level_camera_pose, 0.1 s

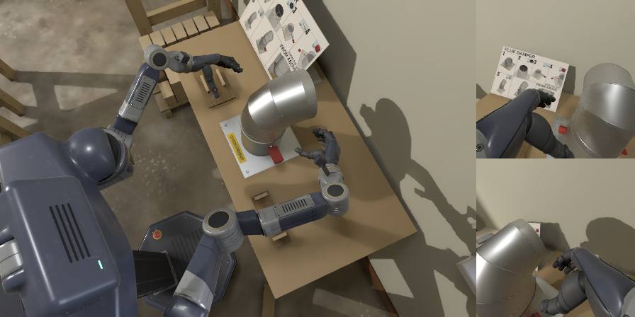R 201 940 351, -53 63 57, 72 -2 69, 67, tips 15 2 125, 21 82 126, 4 85 125, -13 84 122, -27 83 110. L -52 934 557, 60 65 -46, -62 3 -78, 96, tips 15 12 123, 21 -105 124, 4 -106 125, -13 -107 122, -28 -103 103. Base. Camera 1967, -2 95 30, 100 2 0
R550735338447563557572498569067t500500500i500500500m500500500r500500500l500500500 L487734389560565454438503422096t500500500i500500500m500500500r500500500l500500500 B500500500

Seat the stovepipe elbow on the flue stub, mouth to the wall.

R552730340447563557572498569058t500504500i500496500m500495500r500495500l500497500 Lt501500500i500501500m500501500r500501500l500498500
